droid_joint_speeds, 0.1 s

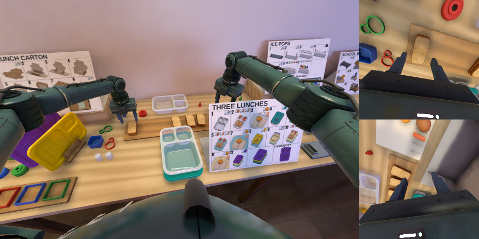R joints 84 10 -82 36 81 -89 68, 636 -151 176, 0 0 -100, -67 -75 0, 62. L joints 80 38 -98 59 91 -74 39, 577 318 86, 0 -1 -100, 30 -95 0, 62. Torso joints 448. Base. Head 6 45. Camera 111 8 579, 71 7 -70, 10 -100 0

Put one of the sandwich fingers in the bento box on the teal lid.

[0.00, -0.01, 0.00, -0.03, 0.00, 0.00, -0.01, 0.43, -0.11, -0.11, -0.01, -0.16, -0.05, 0.08, -0.02, 0.43, -0.001, 0.000, 0.000, 0.00, 0.00, 0.00]
